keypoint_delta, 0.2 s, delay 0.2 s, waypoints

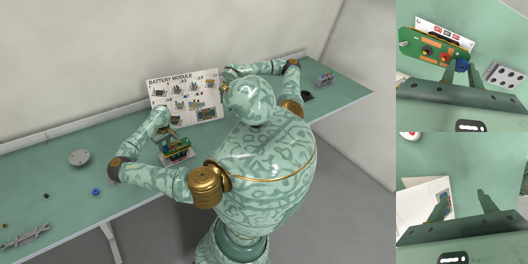R 175 818 1033, 0 100 0, 50 0 -87, 70. L -145 863 754, 0 100 -1, -78 0 -63, 30. Base. Camera 966, 1 71 71, 100 -2 0

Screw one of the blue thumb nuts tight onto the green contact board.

R499500499500500501501500501 L500500500506500513494500488 B500500500
